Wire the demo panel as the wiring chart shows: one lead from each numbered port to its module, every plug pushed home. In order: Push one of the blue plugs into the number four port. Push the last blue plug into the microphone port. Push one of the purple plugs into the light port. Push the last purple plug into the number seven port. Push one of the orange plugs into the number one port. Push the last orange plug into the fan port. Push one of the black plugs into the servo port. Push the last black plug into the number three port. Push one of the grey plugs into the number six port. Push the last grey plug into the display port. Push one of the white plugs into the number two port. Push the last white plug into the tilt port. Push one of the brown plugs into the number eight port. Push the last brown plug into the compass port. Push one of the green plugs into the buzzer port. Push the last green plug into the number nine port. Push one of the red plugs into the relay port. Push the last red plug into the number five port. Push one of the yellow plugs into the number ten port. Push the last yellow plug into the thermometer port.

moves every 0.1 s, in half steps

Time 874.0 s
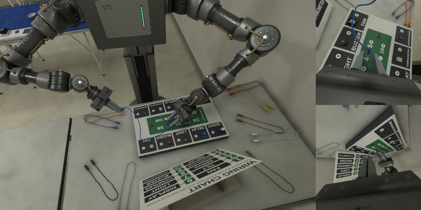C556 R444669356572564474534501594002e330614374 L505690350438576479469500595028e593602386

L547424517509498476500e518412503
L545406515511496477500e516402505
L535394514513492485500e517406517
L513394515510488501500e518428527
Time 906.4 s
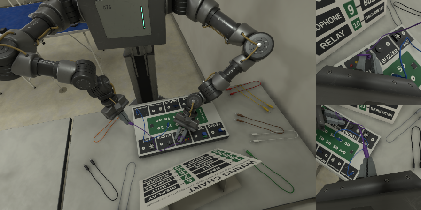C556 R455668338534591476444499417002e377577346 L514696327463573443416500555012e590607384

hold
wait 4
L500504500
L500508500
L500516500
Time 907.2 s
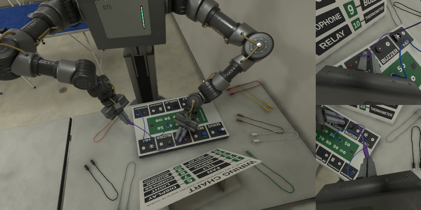C556 R455667338534591476444499417002e377577346 L514696327463573443416500555011e590607384

L500522500
L500526500
hold
hold
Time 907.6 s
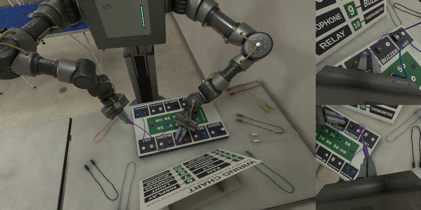C556 R455667339535591476444499417002e377577346 L514696328462572442416500554011e590608385

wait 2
L500522500
L500516500
L500510500
L500506500
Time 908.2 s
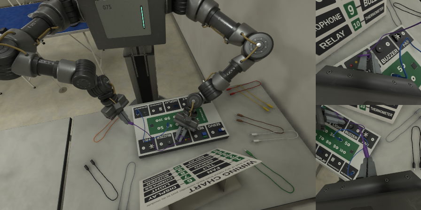C556 R455668338534591476443499417002e377577346 L514696327463573442416500555011e590608385

L500504500
hold
hold
L500504500500500500516
hold
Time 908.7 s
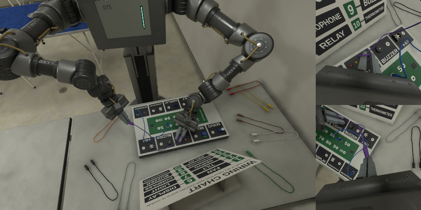C556 R455667338534591476443499417002e377577346 L514696328463573443416500555014e590608385

hold
hold
hold
hold
L502496502
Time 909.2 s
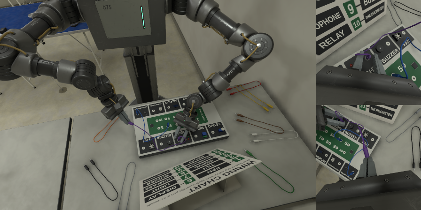C556 R455667338534591476444499417002e377577346 L514696328463573443416500555027e590608385

L504492506
L509480513504500498500
L517466525508500494500
L520444533515500491500
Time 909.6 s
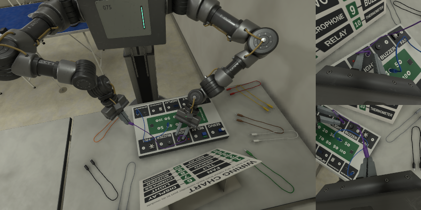C556 R455668338534591476444499417002e377577346 L516691331464576446416500555027e592604386

L526426542523500487500e512408493
L526408542525498489500e506392492
L524396535522494495500
L508392529518492509500
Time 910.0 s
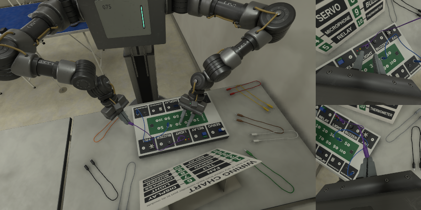C556 R455668338534591476443500417002e377576346 L521671339469585457415495552027e595584386

L485400521511490525500
L455414517506488538500
L425432516505488550500
L401452514511490559500e506526506
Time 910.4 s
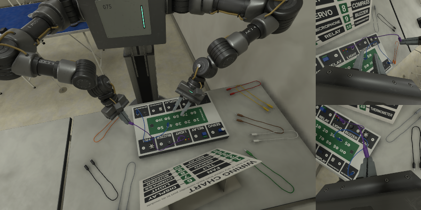C556 R455667338534591476444499417002e377577346 L510654343448574458417467544027e601579393

L383470509517492561500
L376484505523496561500
L372494499529500560500
L382506493533502556500e451570449
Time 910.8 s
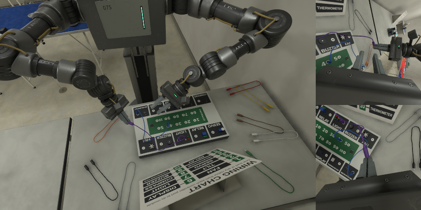C556 R455667338534591476443499418002e377577346 L484651344422553468438428532027e596590387

L397520486531504548500
L419532483528504536500
L443540483521504525500
L465538484513504517500
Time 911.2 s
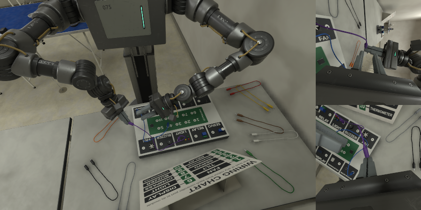C556 R455668338534591476443499417002e377577346 L469658340410539479458411519027e585604379

L483532489
L494520494502500504500
hold
L500502500
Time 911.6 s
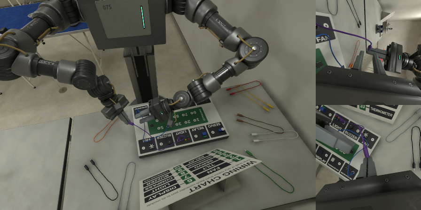C556 R455668338534591476444499417002e377577346 L468662339409536480460410517027e582608378

hold
hold
L492502496
L482504491
L471508484
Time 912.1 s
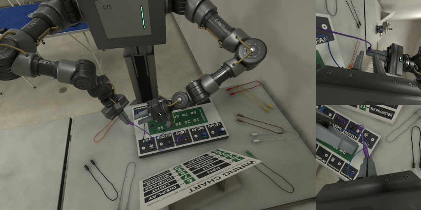C556 R455668338534591476443499418002e377577346 L465662338409536480460410517027e581609377

L463508480
L467508482
L477506489e477500483
L488502495
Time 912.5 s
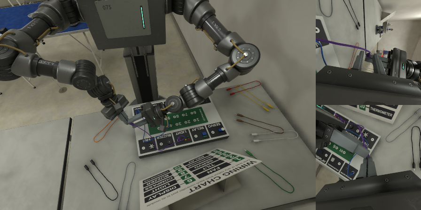C556 R455668338534591476444499417002e377577346 L459664334409536480460410517027e575611372

hold
hold
L500500500500500500473
hold
L500500500
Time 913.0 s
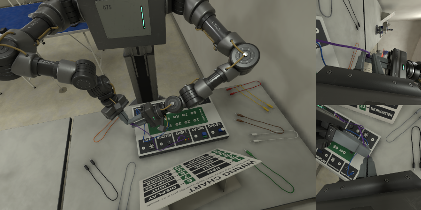C556 R455668338534591476444499417002e377577346 L459664334409537480460410517013e574610372

hold
hold
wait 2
R500502500500500500520
hold
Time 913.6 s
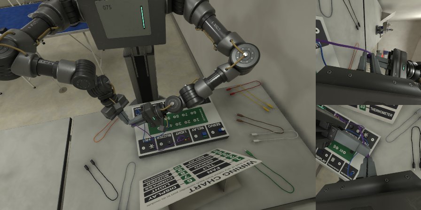C556 R455667338535591476444499417002e377577346 L459664334409537480460410517011e574610372

hold
hold
R500498500
R498492502
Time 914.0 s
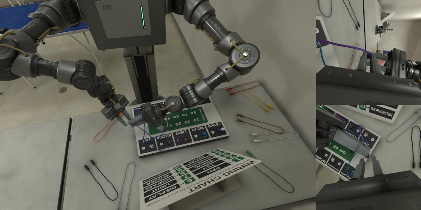C556 R455668338535591476444499417022e377577346 L459663334409536480460410517011e574610372

R494486506500502500500
R487480513502508502500
R483478523504516504500 L502500502
R480482537506530506500 L514500507494502496500
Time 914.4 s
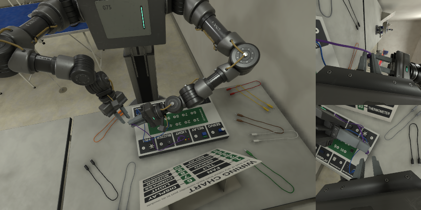C556 R453664341532591475439500421022e377573346 L459664334409536480460410517011e574610372

R475492549508544508500 L529502514488504491500
R473504557511556511500 L553502523479508487500
R472516563515564511500e586478499 L574502534471514482500
R472526565517568511500e588488501 L594502543461520476500
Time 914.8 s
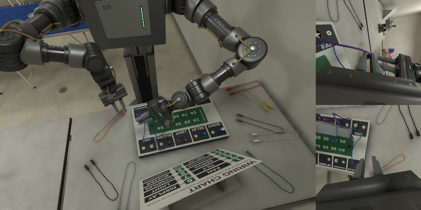C556 R447664352516595473414501449022e390567346 L469664339411542479454417532011e582606376

R470532566518570509500e574504500 L605504550458522472500
R470542566520570507500e558524499 L611506552458526470500
R470550566520570503500e536538496 L611508552458528468500
R470558564520570501500e520554495 L613510553458530468500
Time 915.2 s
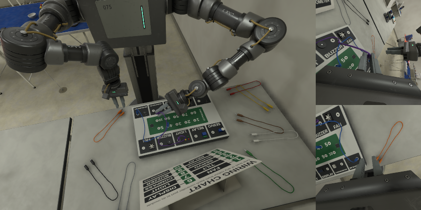C556 R441673366501598482400500497022e402571346 L492665349418554479447443563011e597595389

R470564564520568499500e502566494 L613512553460532470500
R472566563518564497500e488572495 L611512552462534470500e555478591
R475566559514558495500e478576495 L611514552464534470500
R477562551510546495500e476574499 L605520550468532472500
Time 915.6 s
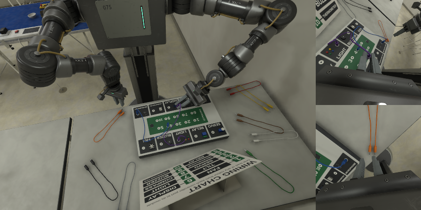C556 R436687379498600496410500543022e400586345 L516668360427565480456476587011e609590409

R482556539508534494500e474566503 L596528544471530474500
R489542525506520496500 L576534534479526479500
R493528516502510498500 L559534525485520485500e512512543
R496514508 L537532516490510491500
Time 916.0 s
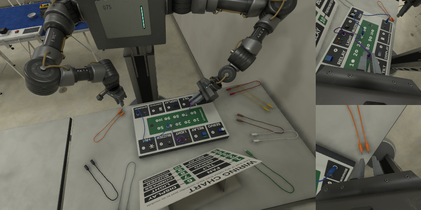C556 R433696385500600500419500558022e397597345 L532674368433572482471498596011e614589421

R498504504500500500500 L521524511496504496500
L508512504
hold
R500500498 L498500498
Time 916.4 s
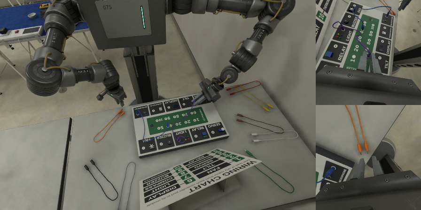C556 R433696385500600500419500558022e397598345 L535677369434573482473500596011e614591423

hold
L500500500
hold
R500502500500500500495 L496500500
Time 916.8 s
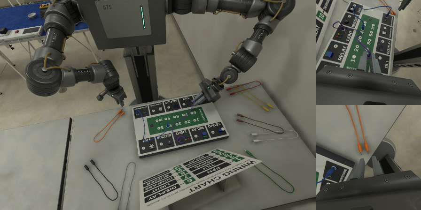C556 R433696385500600500419500558022e397598345 L535677369434573482473500596011e614591423

R498514500 L482502495
R498526500500500500491 L467504490
R498538498 L449510485
R500542500 L439518482
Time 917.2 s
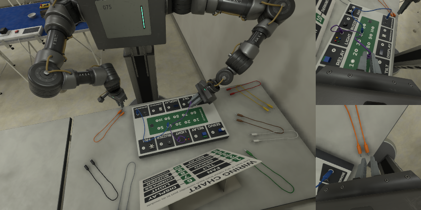C556 R433701385500600500419500558013e395602346 L529678367434573482473500596011e612592417

R500534500 L453532487
R500522500 L472544494
R500514500 L490550499498500500500
R500512502 L498550502
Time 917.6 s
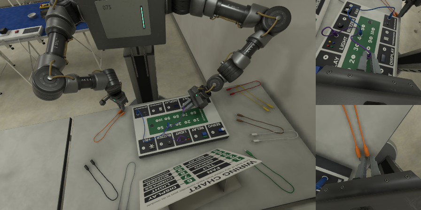C556 R433707385500600500419500558013e394607347 L522687366434573482473500596011e608598409

R500510500 L502542500
R500508500500500500487 L500534500
L500526500e493508488
L502530502500500498500e491510485
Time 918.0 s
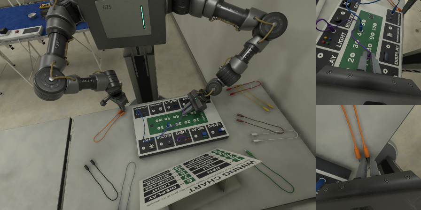C556 R433709385500600500418500558003e394609348 L522693366434573481473501596011e607601407

L498532500
L500524500
hold
hold
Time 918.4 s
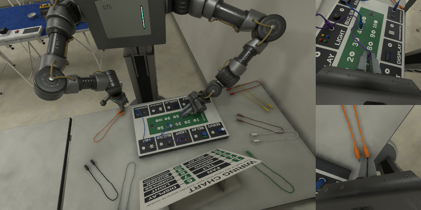C556 R433709385500600500419500558002e394609348 L522696366434572481473501596011e606603406

L500508500
L500502500
hold
hold
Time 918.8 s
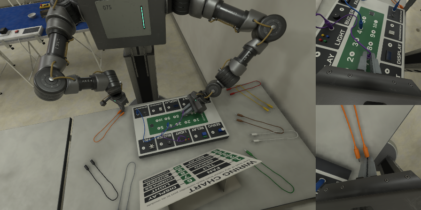C556 R433709385500600500419500558002e394609348 L522696366434573481473500596011e606602406

hold
L500500500500500500500
hold
hold
hold
L500500500500500500516
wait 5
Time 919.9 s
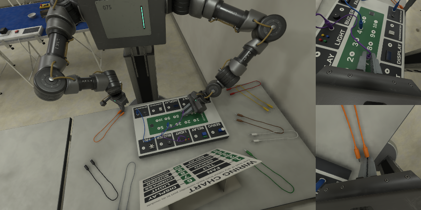C556 R433709385500600500419500558002e394609348 L522696366434573481473500596021e606602406

hold
hold
hold
R500494500 L502496502
R500486500500498500500 L508490502500500498500
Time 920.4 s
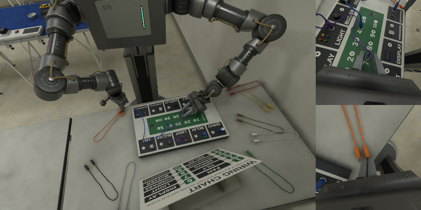C556 R433708385500600500419500558002e394609347 L522695366434573481473500596027e606602406

R504470494498492500500 L522474507502500492500
R509456488498484502500 L533456510505500486500
R517440477496472504500 L545430513507498480500
R524428467492460504500 L549412515511496479500
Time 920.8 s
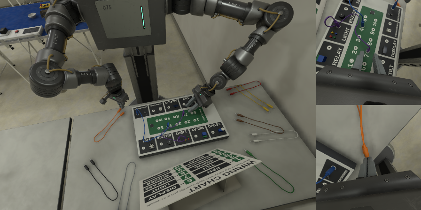C556 R435697381499600497411500545002e398600346 L530684368443580484472500596027e610594411

R528420458490448503500 L541398512515488485500
R533418454488440503500 L526390507516482497500
R537422450486438503500e528414502 L492398498519474519500
R537430448486438501500e518418505 L457412486522468539500
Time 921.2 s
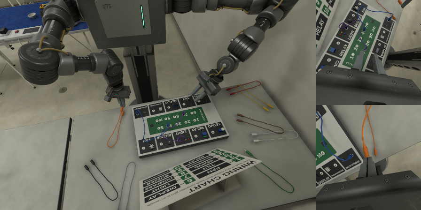C556 R442680371500599488400500503002e404582345 L532662368441579485458486590027e613584420

R539442442484436499500e500438504 L421434471525466552500e498504494
R541458442484438497500e488462503 L398456464527468556500e486518459
R542466438482438493500 L380470455529472556500e476530433
R542478436482438491500 L373482451533476556500e467546418
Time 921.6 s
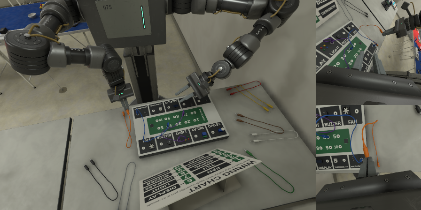C556 R451672359510597478409500458002e402572346 L511654361419555483452452573027e611587414

R542484438483438489500 L373492447533480554500e453560407
R542484438483438487500 L375498445533482552500e443570407
R537484444485444487500 L387512447531486546500
R533486450489450487500 L399524450530490542500
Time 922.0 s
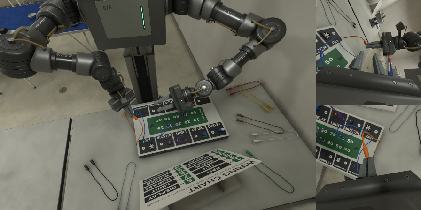C556 R460669347528593476434500425002e391574345 L486655349406529484467422553027e600601395

R526490463493462490500 L424534460522494533500
R517494477494474492500 L446540469517496525500
R511498491 L469536478509498515500
R504498498498496498500 L485530489504498508500
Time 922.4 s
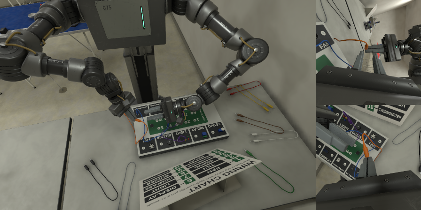C556 R463668342536591478447500415002e384577345 L476662343403516484479413544027e589615387

L494516496
L498506500
hold
hold
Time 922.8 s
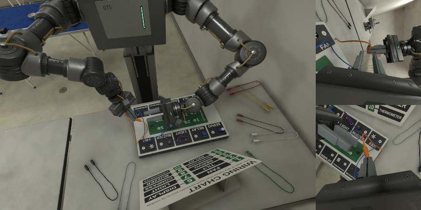C556 R463667342536591478447500415002e384577345 L476664343402515484479413544027e588617387

L490500495
L480500491
L469500486500500498500
L463500482
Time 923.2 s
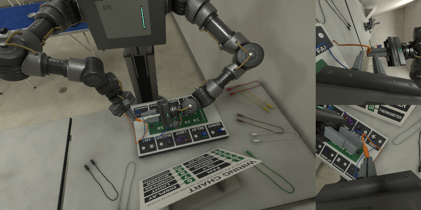C556 R463667342536591478447500415002e384577345 L471664341403515484479413544027e585618384

L465500484
L475500489498498498500
L488500495
hold
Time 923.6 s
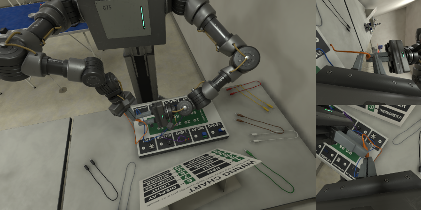C556 R463667342536591478447500415002e384577345 L467664339403516483477413544027e581619381

hold
L500500500500500500473
hold
hold
hold
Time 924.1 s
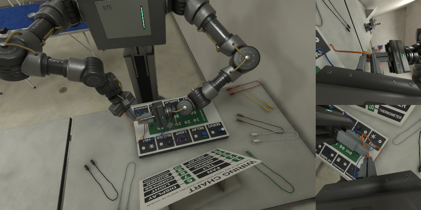C556 R463667342536591478447500415002e384577345 L467664338403516483477413544012e581619381

hold
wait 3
R500500500500500500520
hold
hold
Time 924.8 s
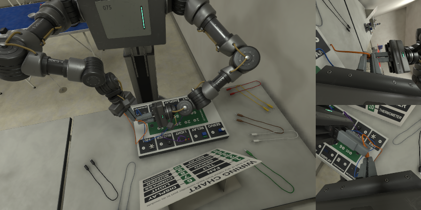C556 R463667342536591478447500415010e384577345 L467664339403516483477413544011e581619381

hold
hold
hold
R498496500
R496490502
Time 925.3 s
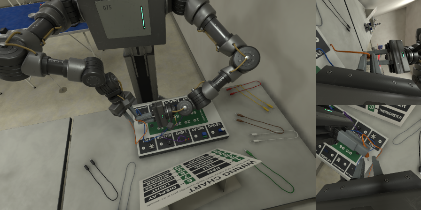C556 R463667342536591478447500415022e384576345 L467664339403516483477413544011e581619381

R489486509502502502500
R481482521504504504500
R470484538506510508500
R457494556509516515500
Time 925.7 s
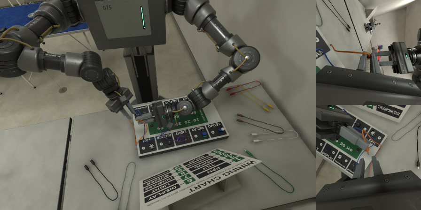C556 R459664347532592478444500417022e384572346 L467664338403516483478413544011e581619381

R448514571515522519500e538474502
R441538581519528521500
R439560583521530523500
R443572581521528521500
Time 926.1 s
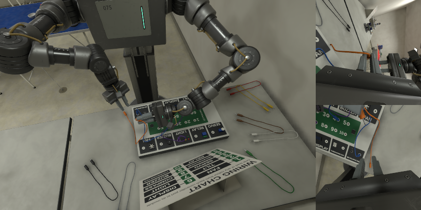C556 R447671363516598486430501429022e391572345 L467664339403516483478413544011e581620381

R448580575519524519500
R452584569517520515500
R459578558515518513500
R467568546512514509500e510564505
